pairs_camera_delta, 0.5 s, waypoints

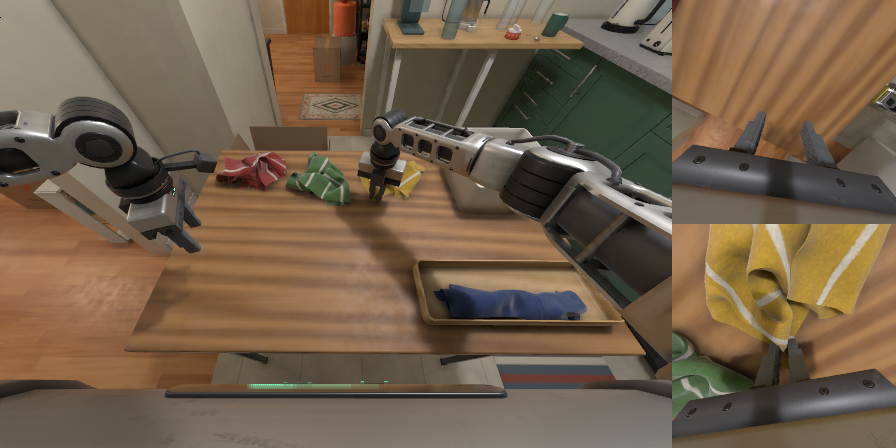R 115 -83 645, 0 59 81, 93 30 -22, 13. L -271 19 424, 0 58 81, 32 77 -55, 50. Base. Head 0 54. Camera 1339, 0 -58 -81

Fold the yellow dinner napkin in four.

R: position x=+0 y=+2 z=+2 rotation rx=-0.4 ry=-0.1 rz=+0.0 grip=-8 | L: position x=+0 y=+0 z=+0
